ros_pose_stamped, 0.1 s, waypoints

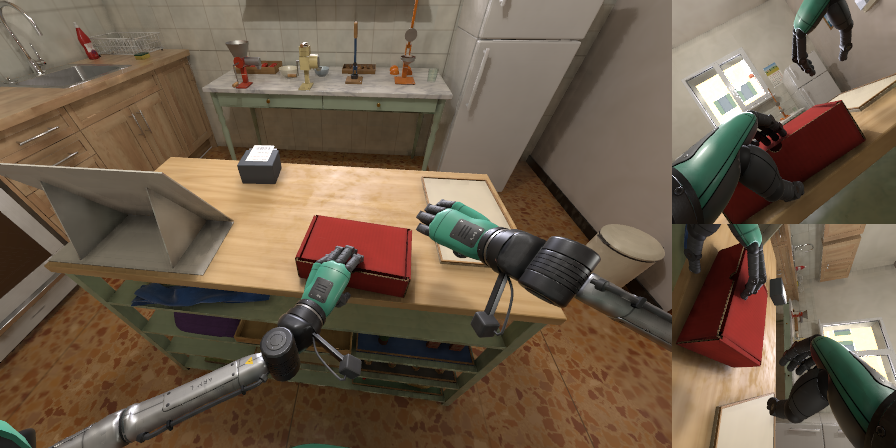R 497 -158 967, 68 -16 -72, 45 86 23, 49, tips 15 14 124, 21 79 126, 4 79 125, -13 80 122, -27 82 109. L 449 14 871, 65 -31 -70, -67 21 -72, 72, tips 15 -4 124, 21 -90 125, 4 -91 125, -13 -90 121, -28 -91 109. Base. Head 6 39. Camera 122 9 1340, 72 8 -69, 11 -99 -1
right_pose: {position: {x: 0.4968, y: -0.1581, z: 0.9674}, orientation: {x: 0.260, y: 0.889, z: 0.017, w: 0.376}}
right_gripper: {position: 0.0495}
right_thumb: {thumb_x: 0.0149, thumb_y: 0.0145, thumb_z: 0.1242}
right_index: {index_x: 0.0212, index_y: 0.0791, index_z: 0.1257}
right_middle: {middle_x: 0.0037, middle_y: 0.0788, middle_z: 0.1253}
right_ring: {ring_x: -0.0126, ring_y: 0.0796, ring_z: 0.1217}
right_little: {little_x: -0.0271, little_y: 0.0817, little_z: 0.1088}
left_pose: {position: {x: 0.4492, y: 0.0139, z: 0.8715}, orientation: {x: -0.527, y: 0.755, z: -0.340, w: 0.191}}
left_gripper: {position: 0.0715}
left_thumb: {thumb_x: 0.0148, thumb_y: -0.0041, thumb_z: 0.1243}
left_index: {index_x: 0.0212, index_y: -0.0899, index_z: 0.1251}
left_middle: {middle_x: 0.0040, middle_y: -0.0915, middle_z: 0.1250}
left_ring: {ring_x: -0.0128, ring_y: -0.0901, ring_z: 0.1215}
left_little: {little_x: -0.0279, little_y: -0.0911, little_z: 0.1086}
base: {forward: 0.0000, left: 0.0000, turn_left: 0.000}
head: {pan: 0.107, tilt: 0.673}

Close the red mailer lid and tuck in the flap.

right_pose: {position: {x: 0.4969, y: -0.1587, z: 0.9676}, orientation: {x: 0.263, y: 0.889, z: 0.018, w: 0.374}}
right_gripper: {position: 0.0493}
right_thumb: {thumb_x: 0.0150, thumb_y: 0.0145, thumb_z: 0.1242}
right_index: {index_x: 0.0213, index_y: 0.0790, index_z: 0.1257}
right_ring: {ring_x: -0.0126, ring_y: 0.0794, ring_z: 0.1216}
right_little: {little_x: -0.0271, little_y: 0.0818, little_z: 0.1088}
left_pose: {position: {x: 0.4502, y: 0.0139, z: 0.8801}, orientation: {x: -0.533, y: 0.754, z: -0.335, w: 0.188}}
left_gripper: {position: 0.0688}
left_thumb: {thumb_x: 0.0149, thumb_y: -0.0038, thumb_z: 0.1242}
left_index: {index_x: 0.0212, index_y: -0.0899, index_z: 0.1252}
left_middle: {middle_x: 0.0040, middle_y: -0.0845, middle_z: 0.1259}
left_ring: {ring_x: -0.0129, ring_y: -0.0902, ring_z: 0.1216}
left_little: {little_x: -0.0279, little_y: -0.0911, little_z: 0.1088}
base: {forward: 0.0000, left: 0.0004, turn_left: -0.001}
head: {pan: 0.105, tilt: 0.674}
